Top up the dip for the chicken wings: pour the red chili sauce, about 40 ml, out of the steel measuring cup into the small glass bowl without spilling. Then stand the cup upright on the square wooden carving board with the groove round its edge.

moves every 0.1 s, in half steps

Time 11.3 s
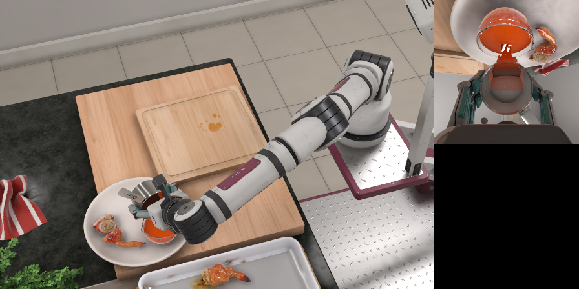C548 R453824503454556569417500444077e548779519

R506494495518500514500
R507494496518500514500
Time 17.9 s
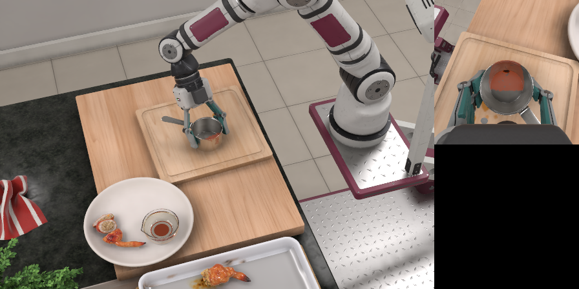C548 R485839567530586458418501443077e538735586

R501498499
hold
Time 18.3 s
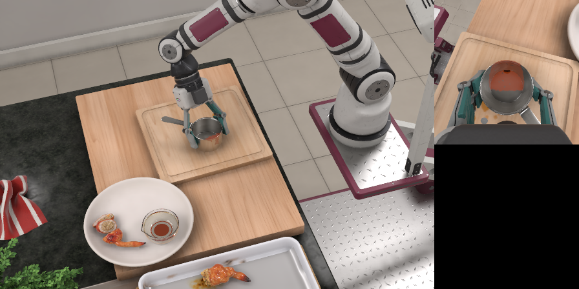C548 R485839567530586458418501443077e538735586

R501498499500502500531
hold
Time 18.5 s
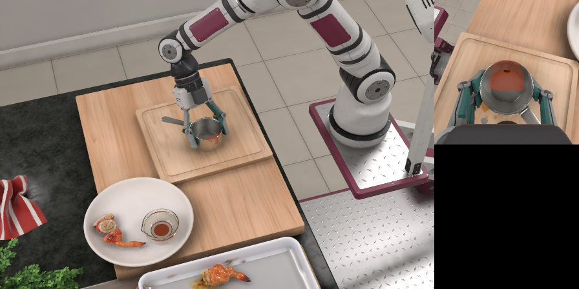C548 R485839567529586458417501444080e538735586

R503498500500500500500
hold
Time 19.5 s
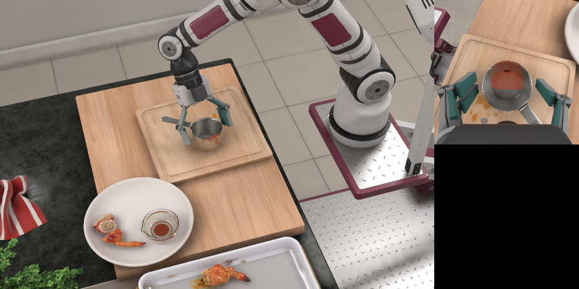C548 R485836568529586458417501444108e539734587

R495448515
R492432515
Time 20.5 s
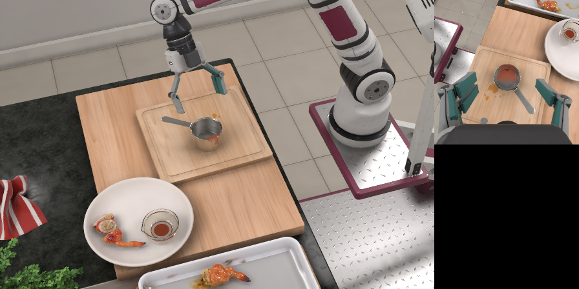C548 R482813572529586458417501444108e546730591

hold
hold
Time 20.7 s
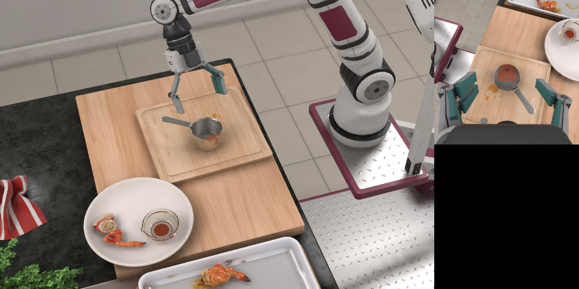C548 R482813572529586458417501444108e546730591

hold
hold
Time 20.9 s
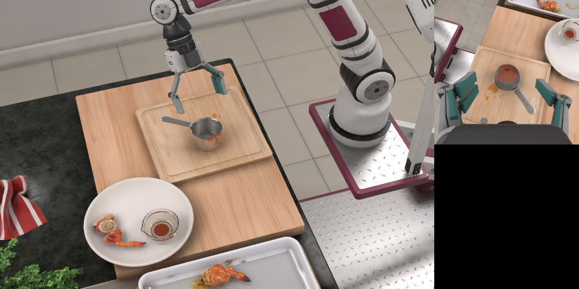C548 R482813572530586458417501444108e546730591

hold
hold
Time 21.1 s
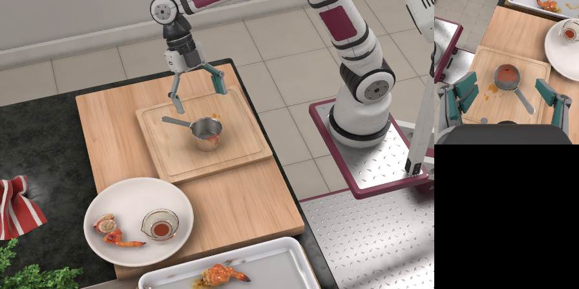C548 R482813572530586458417501444108e546730591

hold
hold
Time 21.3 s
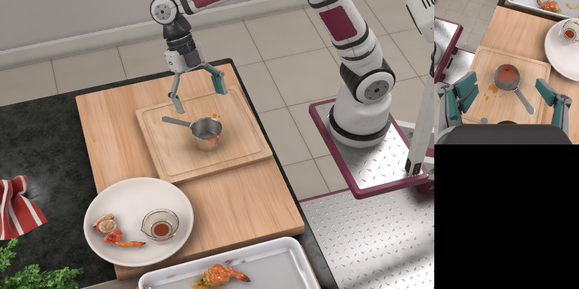C548 R482813572530586458417501444108e546730591

hold
hold
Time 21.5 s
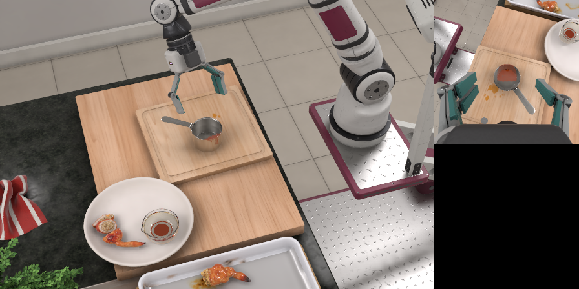C548 R482813572530586458417501444108e546730591

hold
hold
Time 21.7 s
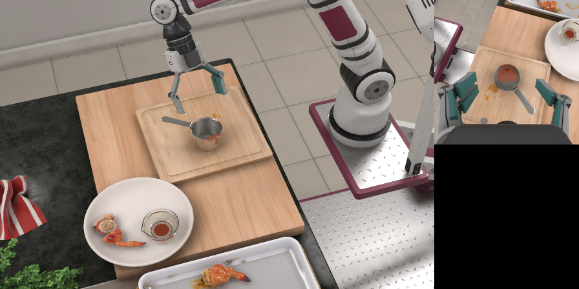C548 R482813572530586458417501444108e546730591

done
